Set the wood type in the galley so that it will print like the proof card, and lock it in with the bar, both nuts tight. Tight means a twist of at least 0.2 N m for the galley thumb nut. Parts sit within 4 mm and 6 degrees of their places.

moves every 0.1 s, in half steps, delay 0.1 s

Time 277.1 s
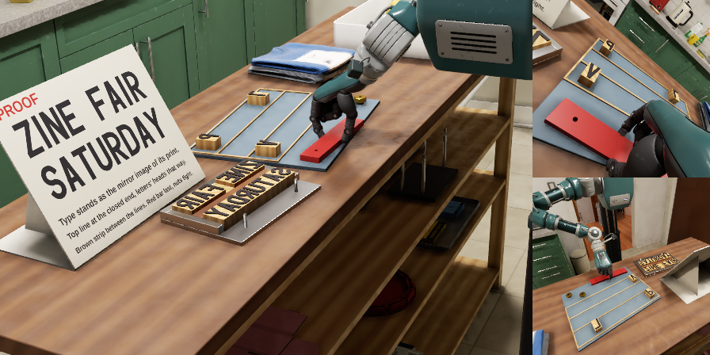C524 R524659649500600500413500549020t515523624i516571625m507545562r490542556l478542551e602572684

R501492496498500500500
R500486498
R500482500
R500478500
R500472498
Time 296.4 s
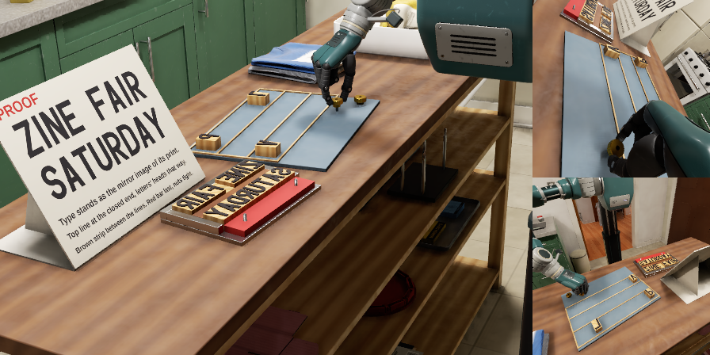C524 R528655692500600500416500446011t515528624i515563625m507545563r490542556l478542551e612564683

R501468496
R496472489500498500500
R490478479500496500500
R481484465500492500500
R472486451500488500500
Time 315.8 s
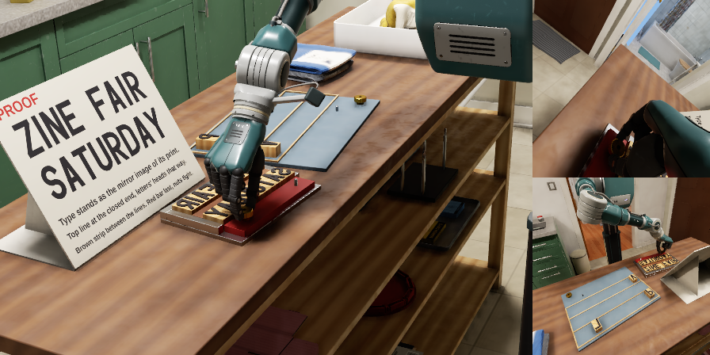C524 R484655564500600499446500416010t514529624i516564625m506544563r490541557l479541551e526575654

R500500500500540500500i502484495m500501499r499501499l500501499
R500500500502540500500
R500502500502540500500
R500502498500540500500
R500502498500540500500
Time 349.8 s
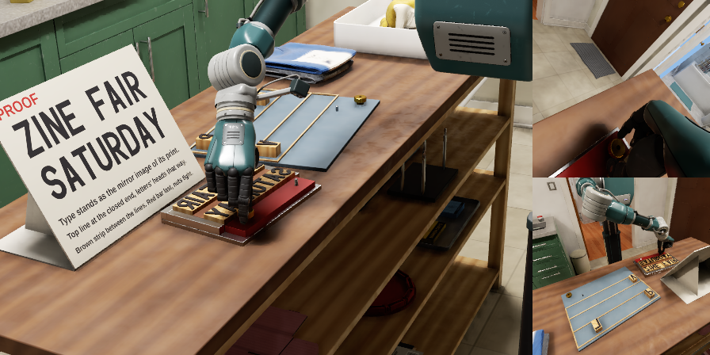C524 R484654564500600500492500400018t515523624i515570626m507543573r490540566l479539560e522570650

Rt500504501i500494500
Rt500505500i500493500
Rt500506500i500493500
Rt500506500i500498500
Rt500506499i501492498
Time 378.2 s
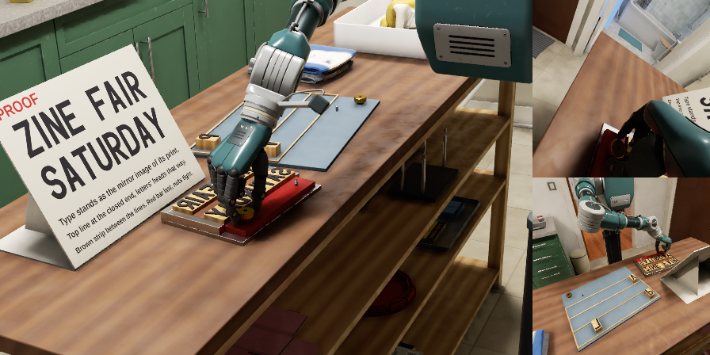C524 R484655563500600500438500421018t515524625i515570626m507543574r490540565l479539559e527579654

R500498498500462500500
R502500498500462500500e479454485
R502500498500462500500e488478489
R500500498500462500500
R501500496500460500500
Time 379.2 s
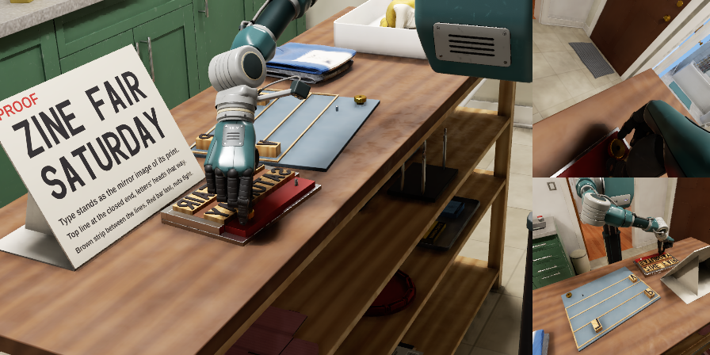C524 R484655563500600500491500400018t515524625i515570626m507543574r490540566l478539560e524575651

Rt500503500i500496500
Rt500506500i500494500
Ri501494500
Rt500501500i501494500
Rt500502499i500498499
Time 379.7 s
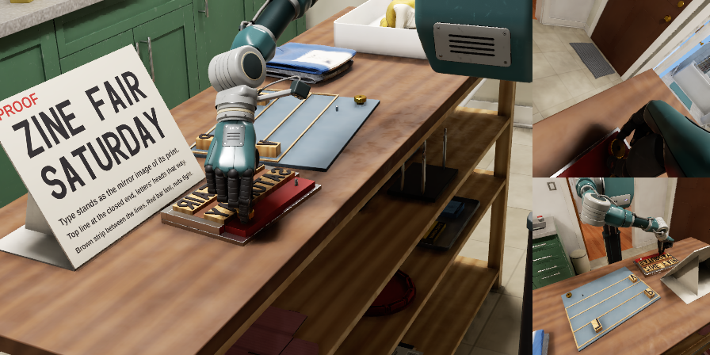C524 R484655563500600500491500400012t515526625i515564626m507543574r490540566l478539560e524575651

Rt501510497i501491497m500500499r500500499l500500499
R500500498t501519495i502484495m500500497r500500497l501500497
Rt502523493i503479493
R500498498500502500500m500500497r500500497l501501497
R501498496500514500500t502522493i504479492m500500497r500500497l501500497
R501498496500528500500m500500497l500500498
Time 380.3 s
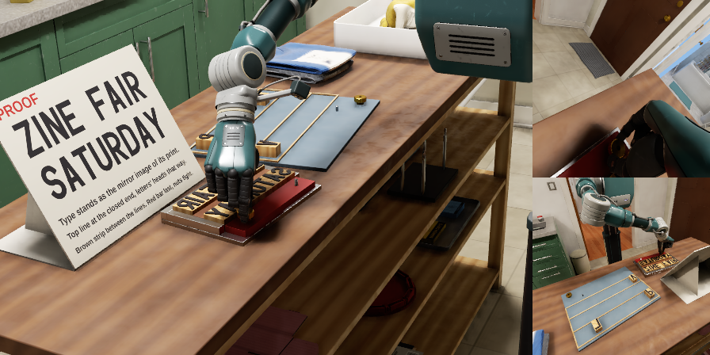C524 R484655563500600500488500401010t515528624i515562625m507544570r490540562l479539556e524574651

R500498498502538500500m500500497r500500497l500500498
R502500498500540500500e503484507
R502500498500538500500t504522493m500500497r500501497l500501498
R502500498500538500500
R503500497500538500500t505522493m500500497l500501498
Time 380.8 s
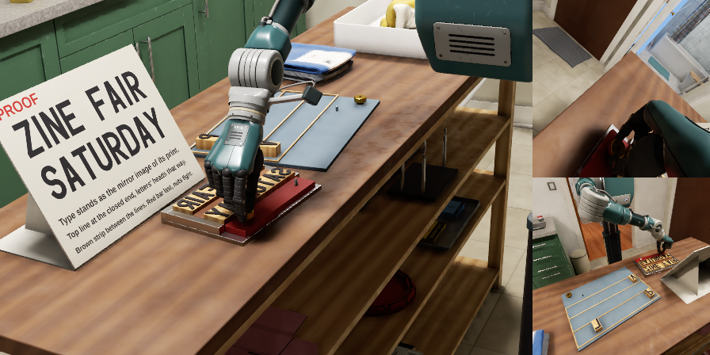C524 R484655563500600500457500410010t513529624i517562625m507544566r490541558l479540553e524571653

R503500497500540500500
R502500498500540500500t506522493m500501498r500501499l500501499
R502500498502540500500
R502500498500540500500
R502500498500540500500r499501499
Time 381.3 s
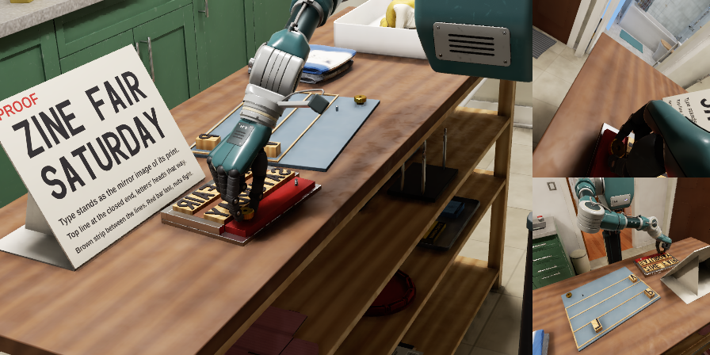C524 R484655564500600499429500430010t515529624i517563625m507545563r490541557l478541551e530584655

R504500499500540498500e510538494
R504500499502540498500
R503500497502538500500
R503500497500536500500
R503500497500524500500
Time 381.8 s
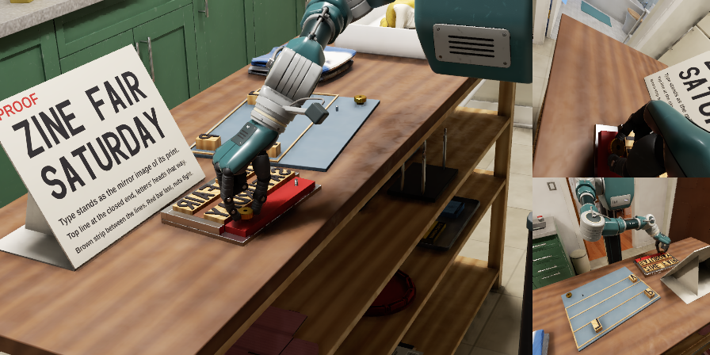C524 R484655564500600499410499457010t515529624i517563626m507545563r490542556l478541551e532593653

R503500497
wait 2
Rt503511497i501489497
Rt500499500i500499500
Ri500501500
Rt500498500i500501500
Rt500498500i500501500
Rt500497500i500502500
Rt500497500i500504499m500499504r500500503l500499502
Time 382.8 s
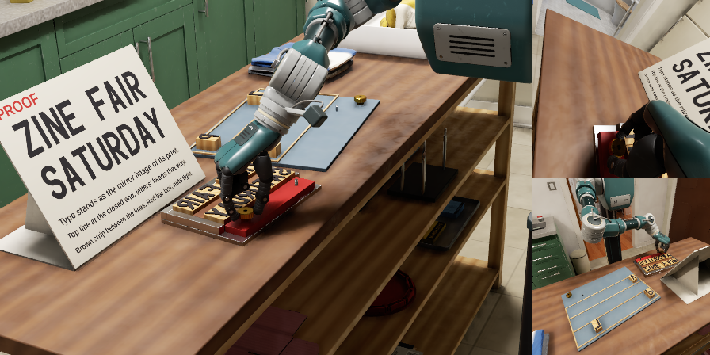C524 R484655564500600499408500461015t515526624i516567626m507545563r490542556l478541551e532594652

Ri499504499m500500506r500499504l501498505
Ri499502500m500500506r500498507l500499504
Rm499500506
R500500498500492500500m499499505r500499504l500500502
R500500498500478500500m500500502
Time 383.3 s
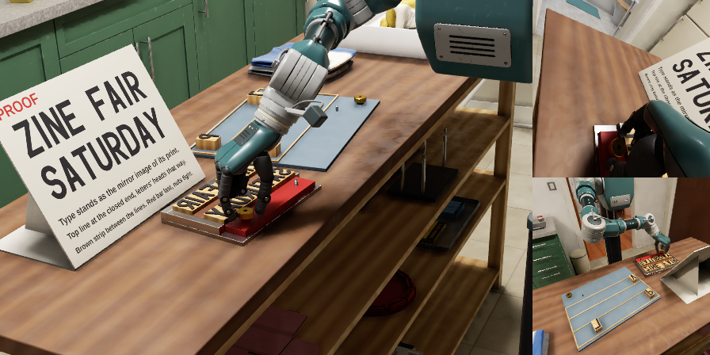C524 R484655564500600499409500459018t515524624i516570626m506544572r490540564l478540556e532594652

R500498498500466500500m500500502r500500502
R501498496500462500500l500500502e489458512
R501500496500460500500
R500500498500460500500
R500500498500462500500l501500501
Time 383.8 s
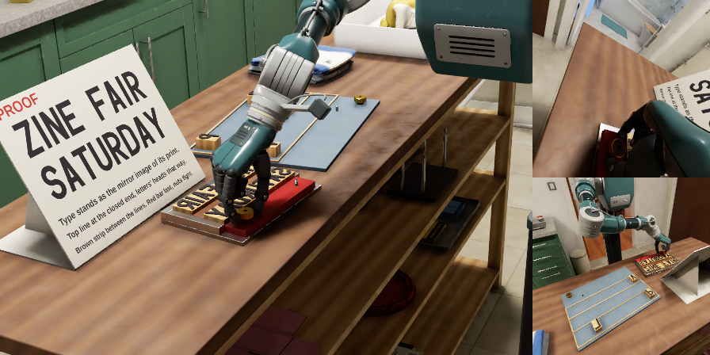C524 R484655564500600500426500433018t515524624i516570626m506543574r490540566l478540559e530585655

R500500498500462500500
R503500497500462500500l501499501
R500500498500462500500
R500500498500462500500
R498498498500462500500e481462486
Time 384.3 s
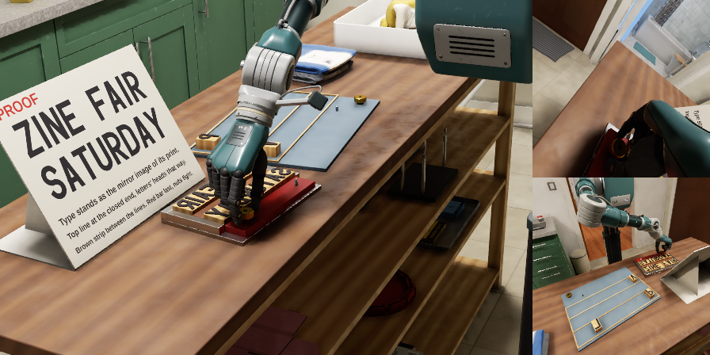C524 R484655564500600500452500412018t515524624i516570626m506543574r490540566l479539560e525573653

R498498498500462500500e490486490
R501498496500460500500
R501500496500460500500
R503500497500460500500
R502500498500468500500
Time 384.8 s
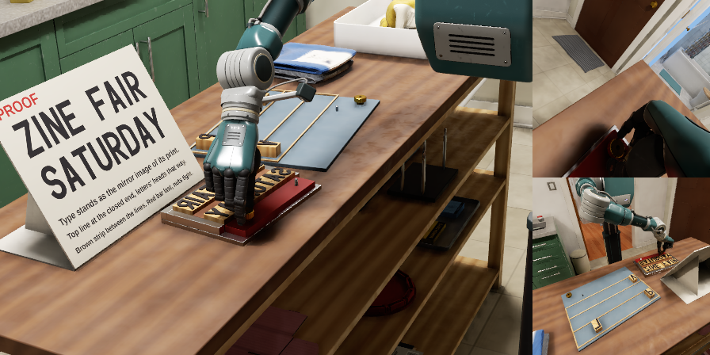C524 R484655564500600500484500401018t515524624i516570626m506543574r490540566l479539560e524574651

hold
hold
hold
Rt500505500i499494500
hold
Rt500505500i500493499
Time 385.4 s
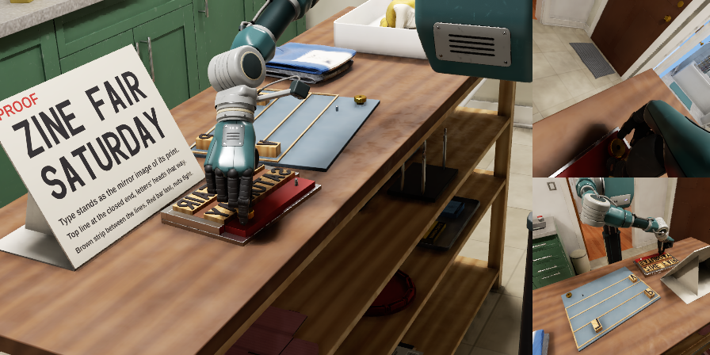C524 R484655564500600500491500400013t515527624i515566626m506543574r490540566l479539560e524576651

Rt500499500i501493500
Rt500504499i501494499
Rt501512497i502487496m500500498r500501498l500500498
Rt502521493i503480492m500500497r500500497
Rt502522493i503479492m500500497r500500497l501500497
R502500498500508500500t502522493i504479492m500500497r500500497
R502500498500522500500m500500497r500500497l501501497e496476501
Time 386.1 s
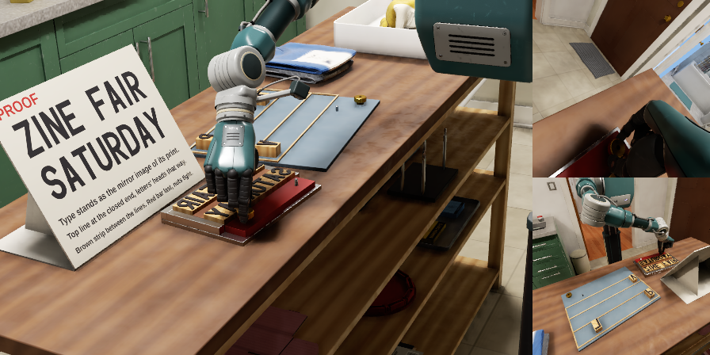C524 R484655564500600500491500400010t515529624i515563626m506544571r490540563l479539557e524575651

R502500500502534500500m500500497r500500497e497470503
R502500498502538500500m500500497r500500497l500500498e503484507
R500500498500538500500t504521493i502478492m500500497r500501497l500500498
R500500500500538500500
R502500500500540500500t505522493m500500497r500501498l500501498
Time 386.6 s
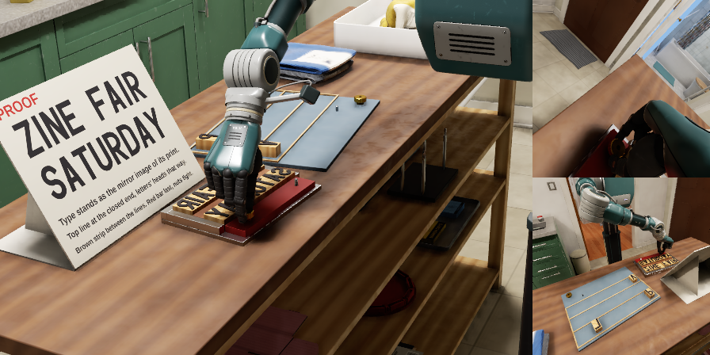C524 R484655564500600500463500407010t514529624i515563626m506544566r490541558l479540553e524572653

R502500498500540500500
R503500497500540500500
R503500497500538500500t503521493m500501498r500501499l500501499
R503500497500540500500
R503500497500540500500
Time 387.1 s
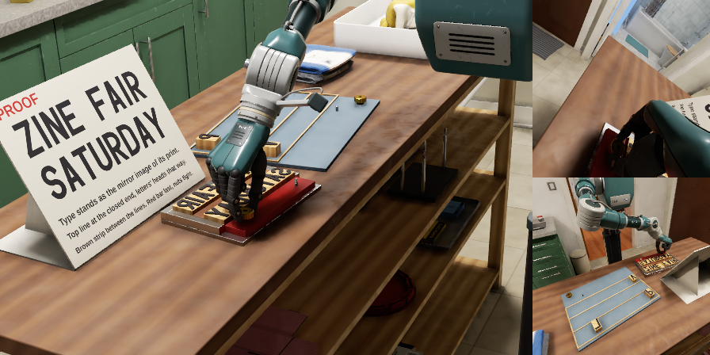C524 R484655564500600499434500425010t515529624i515563626m506545563r490542556l478541551e530583655

R503500497500540500500r499501499e510540494
R503500497502538500500
R503500497502538498500
R503500497500538500500
R503500497500530500500
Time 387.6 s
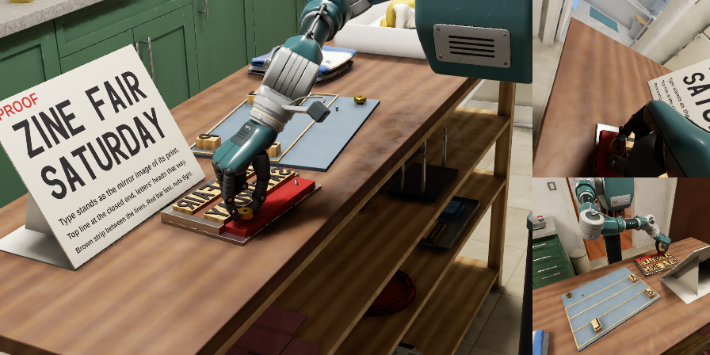C524 R484655564500600500413500451010t515529624i515563626m506545562r490542556l478541551e532593653

R503500497500516500500
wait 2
Rt503516495i503483494
Rt501505499i501494499
Rt500499500i500501500
Rt500499500i500501500
R500500498t500498500i500501500
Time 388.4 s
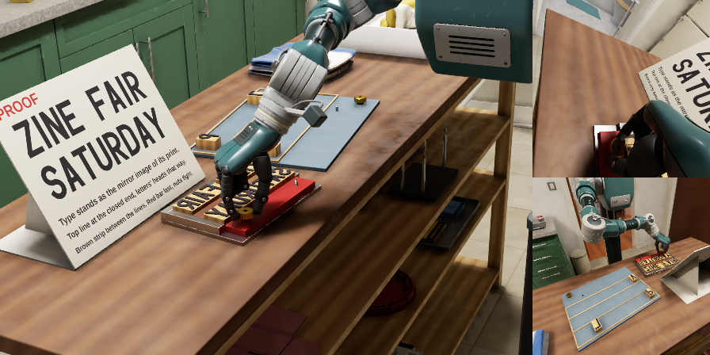C524 R484655564500600499408500461014t514527624i515566626m506545562r490542556l478541551e532595652

Rt500498500i500501500
Rt501495500i500505499m500500502r500499501l500499501
Rt501496500r501497503l501498503
Rt500498500i500503499m500498507r500499506l501498505
Rm500498508r500499504
R500500498500498500500i500499500m500499507r500500503
R500500498500486500500m500500502r500501504l500500502
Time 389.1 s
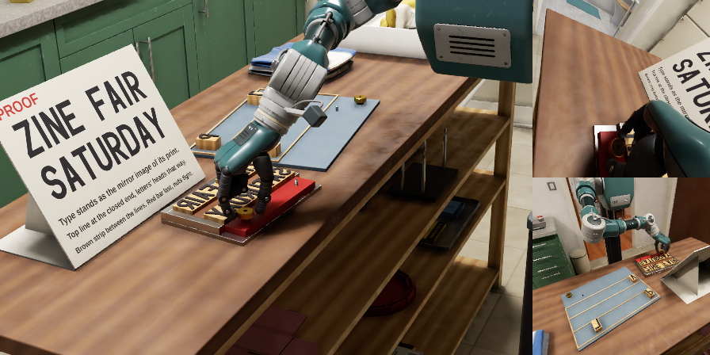C524 R484655564500600499408500461018t515523624i515571625m506543570r490540561l479539556e532595652

R502500498502472500500m500500502r500500504
R500498498502464500500r500500502l500500502
R501498496500460500500r500500502l500500502e489456512
R501500496500460500500m500501502r500500501
R501500496500460500500
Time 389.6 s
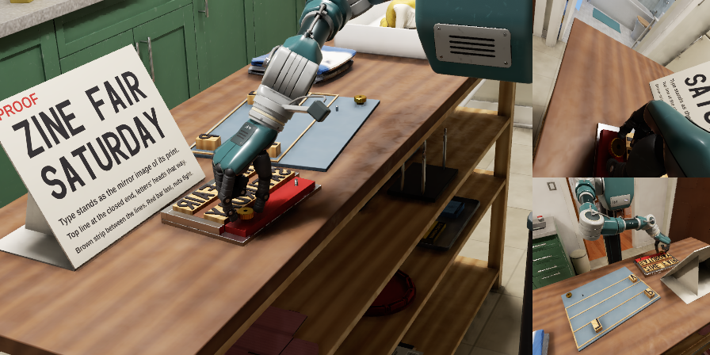C524 R484655564500600500422500438018t515523624i515570625m506543573r490540566l478539559e530586655

R500500498500462500500
R498500498498462500500
R500500498498462498500
R500500498500462500500
R500498498500462500500e480456488
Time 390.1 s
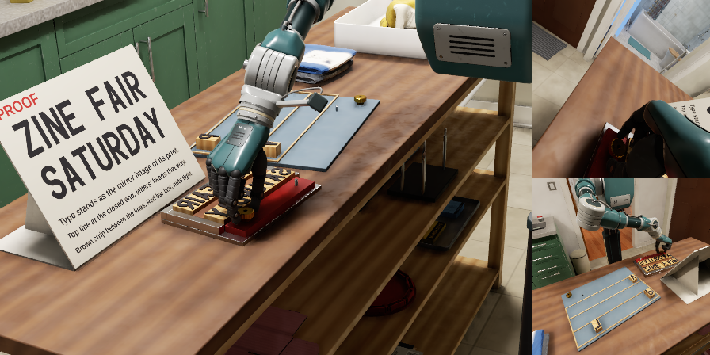C524 R484655564501600500446500416018t515523624i515570625m507543574r490540566l478539559e526574654

R502500498500462500500e488480489
R500498498500462500500
R501500496500460500500
R503500497500460500500
R503500497500462500500
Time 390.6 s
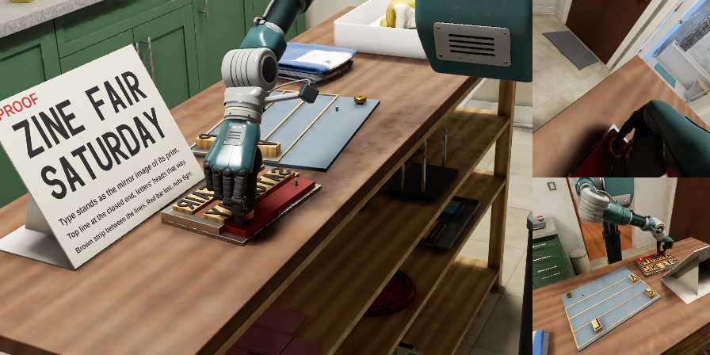C524 R484655564500600500477500403018t515523624i515570625m507543574r490540566l478539559e524573652

R503498497500476500500
hold
hold
Rt500502500i500498500
Rt500504500i500496500
Rt500504500i500496500
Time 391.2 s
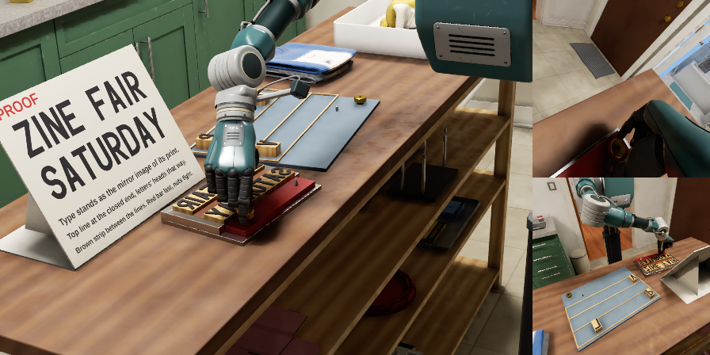C524 R484655564500600500491500400017t515524624i515569625m507543574r490540566l478539559e524576651

Rt500504500i500496500
Rt500504500i500496500
Rt500499500i500495500
Rt500503499i500496499
Rt501512497i502489497m500500497r500500498l501500498
Rt502520494i503482493r500500497
Rt502521494i503481493m500500497r500500497l501501497
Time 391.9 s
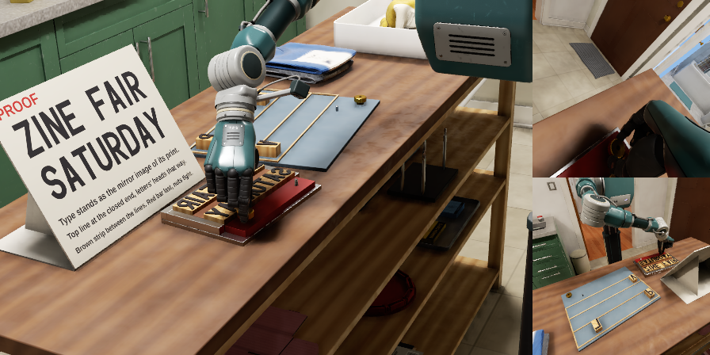C524 R484655564500600500491500400010t515528624i515564625m507544573r490540565l479539558e524576651

R502500498500502500500t502521494i503480493m500500497r500500497
R502500498500514500500t502521493m500500497r500500497l500500498
R502500498502528500500m500500497r500500497l500500498
R502500498502536500500m500500497r500500497l500500498
R500498498500538500500e505490507
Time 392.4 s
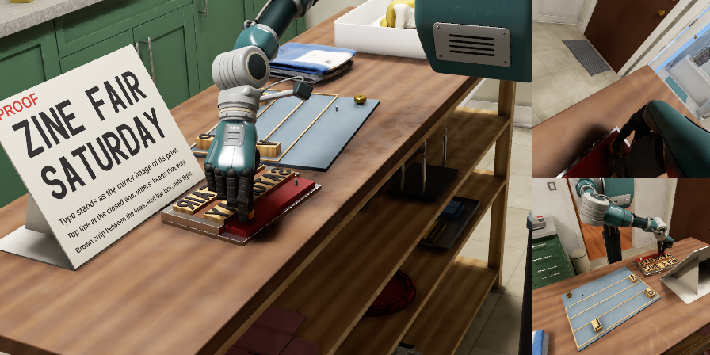C524 R484655564500600500479500402009t514530624i515564625m507544568r490540560l479540554e524572652

R501498496500540500500m500500497r500501497l500501498
R503498497500540500500
R503500497500540500500m500500497l500501498
R501500496500540500500
R501500496500540500500t504520494m500501498r500501499l500501499
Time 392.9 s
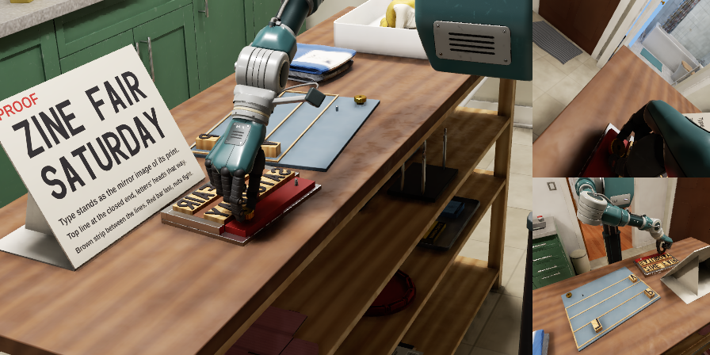C524 R484655564500600500447500415009t514530624i515564625m507544564r490541557l479541552e527577654

R501500496500538500500
R500500498500538500500
R503500497502538500500r499501499
R503502497502540500500
R503502497500540500500e506536489
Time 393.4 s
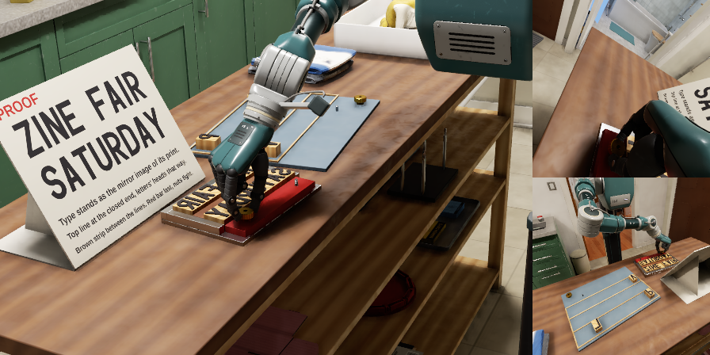C524 R484655564500600500422500437010t514530624i515564625m507545563r490542556l478542551e532589654

R500500498500540500500
R500500498500536500500
R501500496500524500500
hold
hold
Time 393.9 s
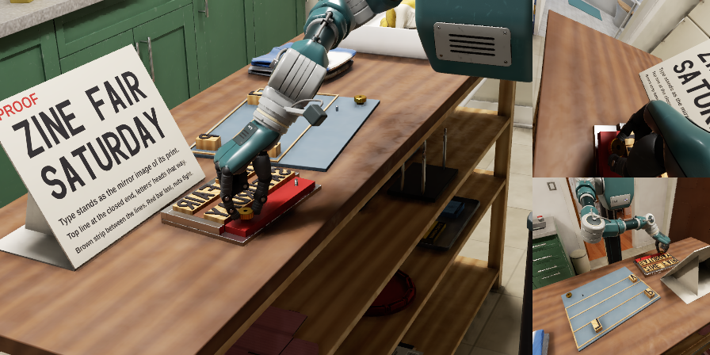C524 R484655564500600499408500461010t514529624i515564625m507545563r490543556l478542551e533595652

hold
Rt502510497i502489497
Rt500501500i500499500
Rt500499500i500501500
R500500498t500499500i500502500
Rt500498500i500502500
Rt500498500i500502500
Rt501497500i500503500
Rm500499503r500499502l500499501
Rm500499507r501497503l501497503
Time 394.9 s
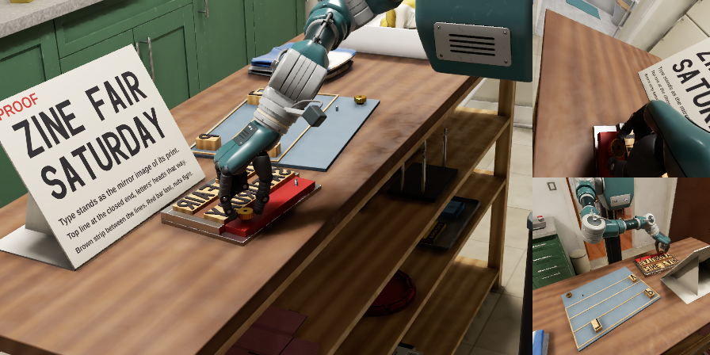C524 R484655564500600499408500461017t515524624i515569626m507544563r490542556l478542551e533595652

Ri500501500m500498507r500498506l500499504
R500500498502492500500m499500506r500499504l500499503
R500500498502478500500m499500502r500500503l500501504
R500498498500466500500m500500502r500500502l501499504
R502500498500462500500m500500502r500500502l501499504
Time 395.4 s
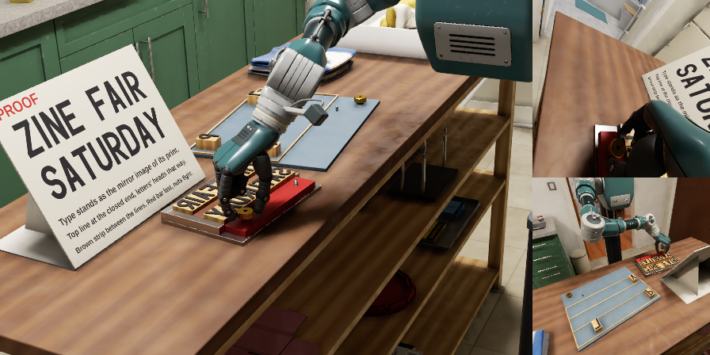C524 R484655564500600500414500449018t515524624i515570626m506543571r490540562l478540557e532592653

R502500498500460500500m500500502r500500502
R501500496500460500500m500500502r500500502e484452507
R501498496500462500500m500501502r500500502
R501498496500462500500
R503500497500462498500
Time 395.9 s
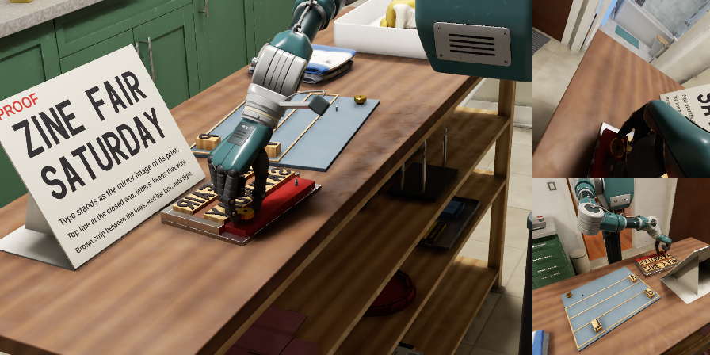C524 R484655564500600500436500423018t515524624i515570626m506543574r490540566l479539560e529581655

R501500496500460500500
R501500496500460500500
R501500496500462500500
R500498498500462500500e490486490
R501498496500462500500
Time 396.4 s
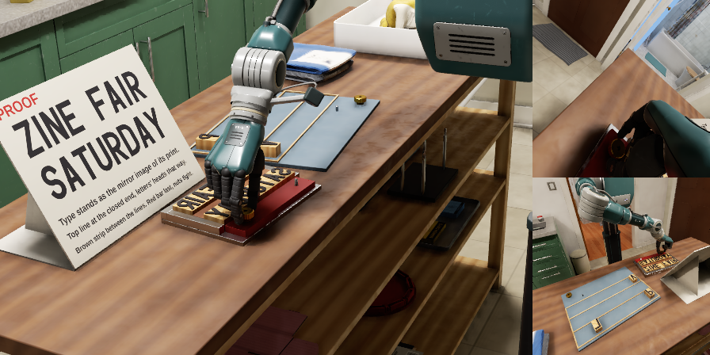C524 R484655563500600500465500406018t515524624i515570626m506544574r490540566l479539560e524570652

R503500497500462500500
R503502497500460500500
R502502498500468498500
hold
R500498498500496500500
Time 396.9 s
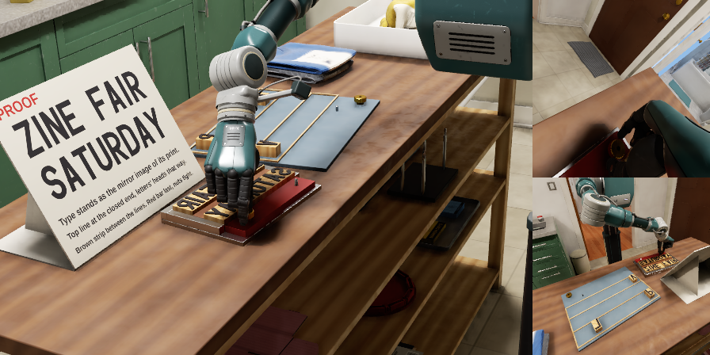C524 R484655564501600500491500400018t515524624i515570626m506544574r490540566l479539560e524576651

hold
Rt500505500i500494500
hold
Rt500505500i500494500
Rt500499500i500494500
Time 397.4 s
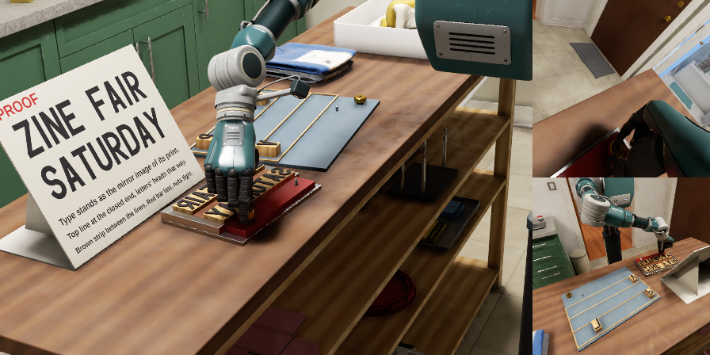C524 R484655564500600500491500400012t515527625i515565626m506544574r490540566l479539560e524576651

Rt500502499i500497499
Rt501510498i502491497m500500498r500501499l500500499
Rt502519495i503484494m500500497r500500497l500500497
Rt502523493i503480493m500500497l501500497
R502500498500508500500m500500497r500500497l501501497
R502500498500522500500i503479493m500500497r500500497l501501497
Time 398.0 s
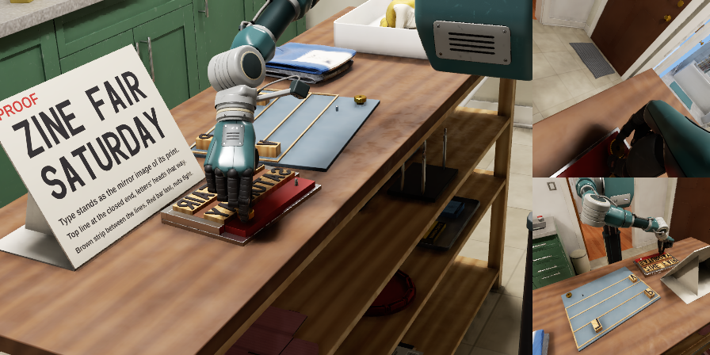C524 R484655564500600500489500401010t515528624i515563625m506544571r490540563l479539556e524575651

R500500498500534500500i504479492m500500497r500500497
R502500498500538500500m500500497r500500497l500500498e502488509
R502500498502538500500e508502510
R502500498500538500500t504522493m500500497r500501497l500500498
R502500498500540500500
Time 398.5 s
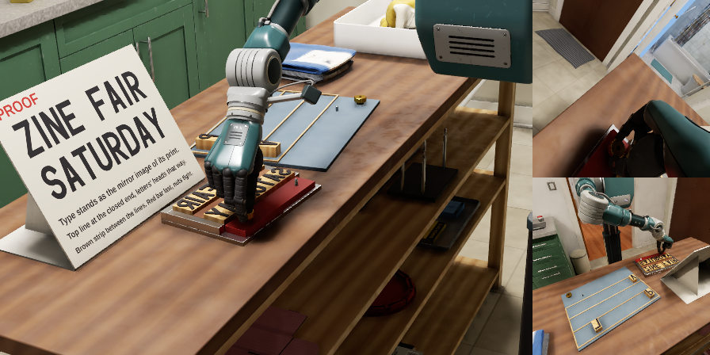C524 R484655564500600500460500408010t513529624i517563625m507544567r490540558l479540553e525573653

R502502498500540500500t506522493m500500497l500501498
R502502498500540500500
R502500498500538500500m500501498r499501499l500501499
R502500498502540500500e514542501
R503500497502540500500
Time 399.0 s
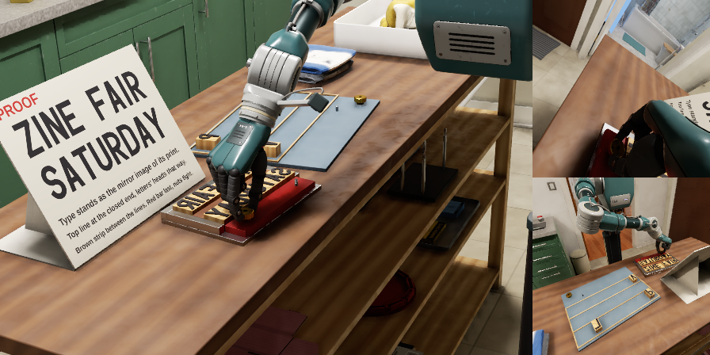C524 R484655564500600499431499427010t514529624i517563626m507545563r490541556l478541551e530584655

R502500498500540498500t505521493r500502499l500501500
R502500498500538498500
R502500498500538500500
R503500497502540500500
R503500497502532500500
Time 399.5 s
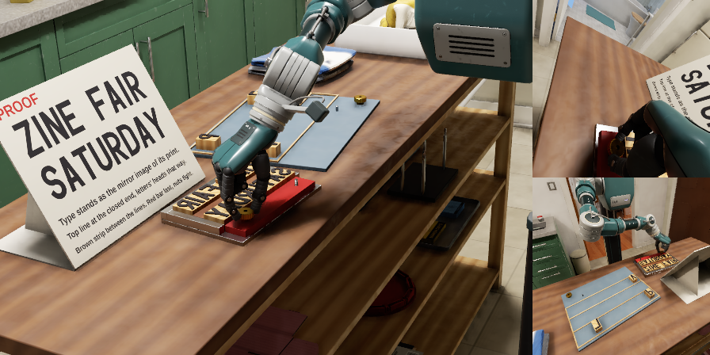C524 R484655564500600499411499454010t515529624i517563626m507545563r490543555l478542551e533594653

hold
R503500497500504500500
hold
hold
Rt504516495i501484494
